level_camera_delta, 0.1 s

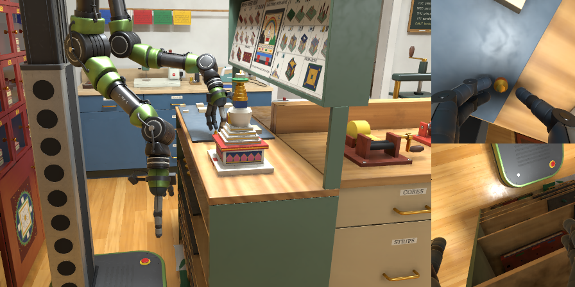R -145 508 962, 4 98 21, 2 -21 98, 126, tips 0 -88 137, 12 87 138, -12 87 138. L 7 365 1380, 1 100 0, 50 0 -87, 35, tips 0 27 145, 12 -25 147, -12 -25 147. Base. Camera 1277, 0 30 95, 100 -1 0

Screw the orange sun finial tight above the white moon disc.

R500500500500500500500t500500500i500500500m500500500 L497518499500500501499t500498501i500503500m500503500 B500500500
